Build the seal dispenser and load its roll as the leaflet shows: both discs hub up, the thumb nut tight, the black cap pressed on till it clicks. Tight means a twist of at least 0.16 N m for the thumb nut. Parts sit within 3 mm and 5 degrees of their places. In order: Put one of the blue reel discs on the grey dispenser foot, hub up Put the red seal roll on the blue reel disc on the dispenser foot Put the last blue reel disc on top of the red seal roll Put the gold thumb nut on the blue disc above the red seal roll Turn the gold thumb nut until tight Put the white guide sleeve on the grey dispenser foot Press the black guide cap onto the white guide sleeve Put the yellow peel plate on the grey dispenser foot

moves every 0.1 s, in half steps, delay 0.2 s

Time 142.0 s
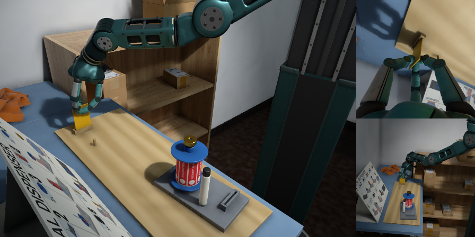C531 R433599424478595479569500428000t500490652i506503651m494503652e522529420

R513450492i480486484m522485481
R529446482500498500500i480486484m522485481
R551446466i480486484m522485481
R570448451500498500500t500522486i480486484m522485481
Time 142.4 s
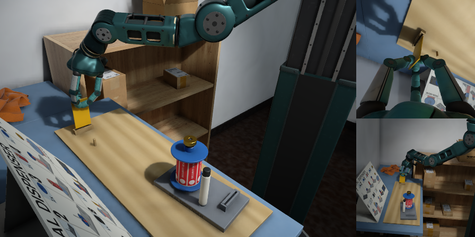C531 R435591422478595479569500428000t500490652i506503651m494503651e527535419

R586456441500498500500i477487482m521485482
R593460437500496500500m521485482
R594464435m521485482
R592464435m521484482
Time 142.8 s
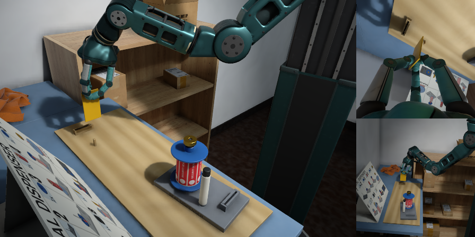C531 R450581412477595479570501429000t500490652i506503651m494503651e540547413

R592466435499498497500m521484482
R594464435499496497500m521484482
R594464435501496498500m521484482
R596462436501496498500m521484482
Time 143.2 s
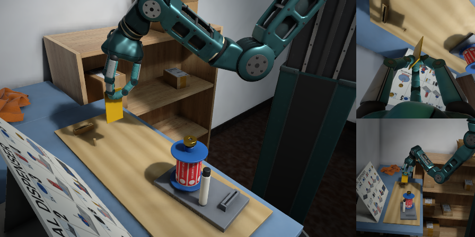C531 R469574399477595478571501430000t500490652i506503651m495503651e551554408

R595466438501492498500m521484482
R592470441502488501500m521484482
R591470438503482503500m521484482
R589468438505474504500m521484482
